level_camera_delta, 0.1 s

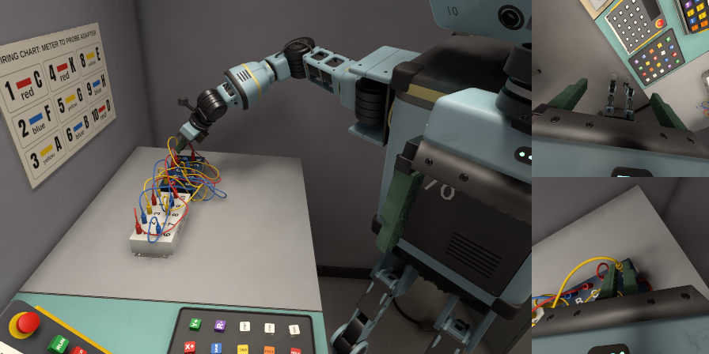R -253 499 953, -56 81 18, 31 0 95, 11. L 151 170 147, -1 100 0, -63 -1 78, 110. Base. Camera 587, 4 53 85, 100 -7 0

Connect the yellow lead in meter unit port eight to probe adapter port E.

R501501499500500501489 L500500500 B500500500
